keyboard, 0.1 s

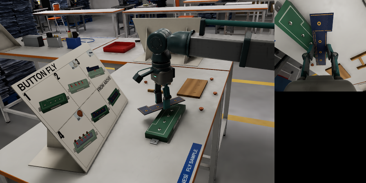R 61 407 728, 0 100 0, -47 0 88, 39. Base. Camera 468, -4 44 90, 100 8 0

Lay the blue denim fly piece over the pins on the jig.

> d1 s8 q7 x9
